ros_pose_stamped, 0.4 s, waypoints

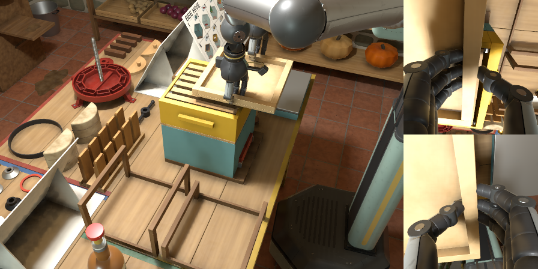R 448 11 342, -2 -6 -100, -9 -99 6, 14, tips 0 -17 144, 23 15 146, 0 15 147, -23 15 146. L 469 253 337, 0 -7 -100, 9 99 -7, 14, tips 0 16 144, 23 -16 146, 0 -16 146, -23 -16 146. Base. Camera 285 1189 1084, 21 -69 -69, -96 -28 -1
right_pose: {position: {x: 0.4484, y: 0.0108, z: 0.3420}, orientation: {x: 0.999, y: -0.043, z: -0.009, w: 0.031}}
right_gripper: {position: 0.0141}
right_thumb: {thumb_x: 0.0000, thumb_y: -0.0171, thumb_z: 0.1442}
right_index: {index_x: 0.0230, index_y: 0.0149, index_z: 0.1458}
right_middle: {middle_x: 0.0000, middle_y: 0.0148, middle_z: 0.1466}
right_ring: {ring_x: -0.0230, ring_y: 0.0150, ring_z: 0.1462}
left_pose: {position: {x: 0.4686, y: 0.2531, z: 0.3375}, orientation: {x: -0.045, y: -0.998, z: 0.036, w: 0.000}}
left_gripper: {position: 0.0142}
left_thumb: {thumb_x: 0.0000, thumb_y: 0.0157, thumb_z: 0.1437}
left_index: {index_x: 0.0230, index_y: -0.0165, index_z: 0.1456}
left_middle: {middle_x: 0.0000, middle_y: -0.0161, middle_z: 0.1460}
left_ring: {ring_x: -0.0230, ring_y: -0.0159, ring_z: 0.1462}
base: {forward: 0.0000, left: 0.0000, turn_left: 0.000}

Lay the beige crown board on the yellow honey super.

right_pose: {position: {x: 0.5211, y: 0.0422, z: 0.3392}, orientation: {x: 0.998, y: -0.044, z: -0.009, w: 0.031}}
right_gripper: {position: 0.0003}
right_thumb: {thumb_x: 0.0000, thumb_y: 0.0037, thumb_z: 0.1347}
right_index: {index_x: 0.0230, index_y: 0.0041, index_z: 0.1412}
right_middle: {middle_x: 0.0000, middle_y: 0.0014, middle_z: 0.1414}
right_ring: {ring_x: -0.0230, ring_y: 0.0027, ring_z: 0.1411}
left_pose: {position: {x: 0.5402, y: 0.2850, z: 0.3352}, orientation: {x: -0.047, y: -0.998, z: 0.031, w: -0.002}}
left_gripper: {position: 0.0001}
left_thumb: {thumb_x: 0.0000, thumb_y: -0.0048, thumb_z: 0.1341}
left_index: {index_x: 0.0230, index_y: -0.0053, index_z: 0.1415}
left_middle: {middle_x: 0.0000, middle_y: -0.0042, middle_z: 0.1418}
left_ring: {ring_x: -0.0230, ring_y: -0.0041, ring_z: 0.1419}
base: {forward: 0.0001, left: 0.0005, turn_left: 0.001}
